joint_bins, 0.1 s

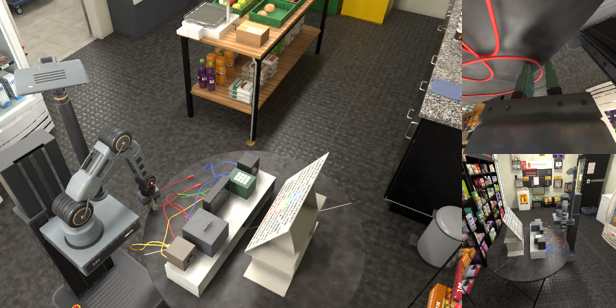R joints -89 47 124 -1 9 -76, 64 343 15, 0 0 -100, -24 -97 0, 22. Torso joints 520. Base. Camera 1055 -321 1535, -42 56 -72, 79 61 1

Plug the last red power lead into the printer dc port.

128 122 130 128 132 128 61 128 128 128 128
